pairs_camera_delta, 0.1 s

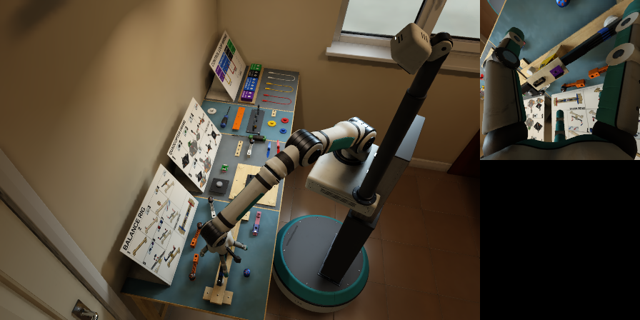R -68 332 1298, 7 38 92, -98 -14 13, 158, tips 0 -90 147, 111 -36 131, 53 73 147, -52 72 147, -113 -37 129. Base. Camera 1378, 1 -65 -76

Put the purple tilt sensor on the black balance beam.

position x=+2 y=-4 z=+0 rotation rx=-0.4 ry=-0.1 rz=+0.1 grip=-10 thumb thumb_x=+0 thumb_y=+15 thumb_z=+0 index index_x=+1 index_y=-1 index_z=-1 middle middle_x=-4 middle_y=-6 middle_z=+0 ring ring_x=+4 ring_y=-5 ring_z=+0 little little_x=+0 little_y=+0 little_z=+0
